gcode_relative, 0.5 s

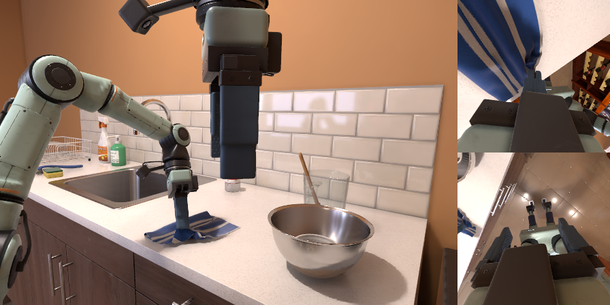R 296 25 273, 0 0 -100, 0 -100 0, 94. L 238 402 43, 9 -47 -88, 17 -86 48, 2. Camera 258 -250 317, 14 98 -15, 99 -14 1

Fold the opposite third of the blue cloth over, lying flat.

T2 G91 G1 X-13.6 Y43.5 Z-10.5 A-15.9 B-3.1 C3.3 S0.0
